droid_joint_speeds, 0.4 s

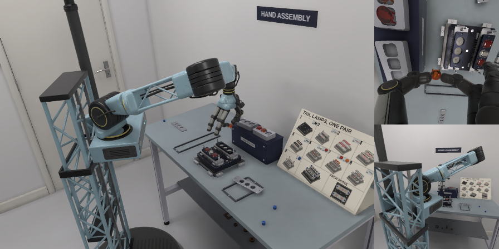R joints 34 68 79 116 -74 72 -133, 603 194 159, -1 -1 -100, -86 -51 1, 18, tips 0 -23 158, 30 111 168, 0 18 160, -30 110 167. Torso joints 603. Base. Camera 405 -1268 936, -1 89 -46, 99 -4 -10

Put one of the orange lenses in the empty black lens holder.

[0.20, 0.03, -0.11, 0.35, -0.20, -0.17, 0.23, 0.98, 0.000, 0.000, 0.000, 0.000, 0.000, 0.000, 0.000, 0.000, 0.000, 0.000, 0.000, 0.000, 0.004, 0.000, 0.000, 0.000]
